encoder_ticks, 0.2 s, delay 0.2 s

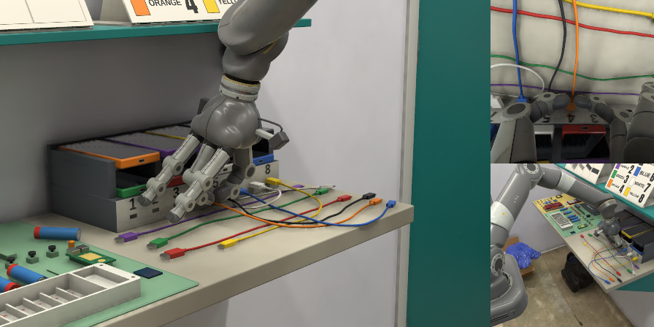R joints -53 61 -49 87 -103 -53 78, 704 256 22, 24 11 -97, -14 99 7, 5, tips 0 -16 158, 30 122 160, 0 13 160, -30 122 159. Torso joints 781. Camera -204 1060 352, 70 -68 -22, -70 -72 -1
1449,2737,1495,3034,879,1450,2932,5,0,-16,158,30,122,160,0,13,160,-30,122,159,781

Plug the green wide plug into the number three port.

1401,2675,1475,3101,856,1441,2891,14,0,-19,158,30,124,157,0,18,160,-30,125,156,781
